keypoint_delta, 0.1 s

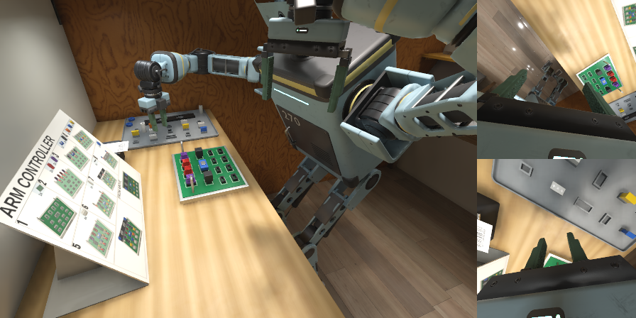R -314 390 851, 1 100 1, 50 -1 87, 41. L 105 132 406, 0 100 0, -85 0 53, 110. Base. Camera 1293, 0 54 84, 100 0 0

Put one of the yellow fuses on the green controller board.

R453506528486500505514500496 L499501500
